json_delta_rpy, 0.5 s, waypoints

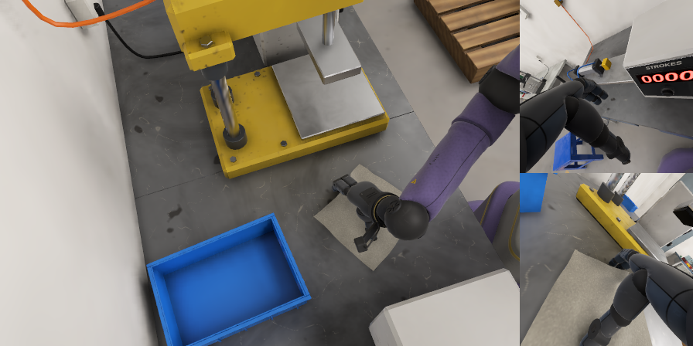R 267 -486 6, -2 -4 -100, -57 -82 5, 83, tips 16 -27 94, 26 105 98, 7 105 98. L 353 -41 226, -8 0 -100, -100 0 8, 83, tips 17 11 104, 26 -92 107, 7 -92 107. Camera 618 -421 868, -35 -30 -89, -48 87 -11

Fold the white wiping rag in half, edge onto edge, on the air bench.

{"right": {"position": {"x": -4.9, "y": -6.1, "z": -6.9}, "rotation": {"roll": -0.3, "pitch": 0.2, "yaw": 0.0}, "thumb": {"thumb_x": 2.1, "thumb_y": -7.5, "thumb_z": -9.9}, "index": {"index_x": 0.0, "index_y": 7.4, "index_z": -5.6}, "middle": {"middle_x": 0.0, "middle_y": 7.4, "middle_z": -5.6}}, "left": {"position": {"x": 0.2, "y": -0.1, "z": 0.0}}}
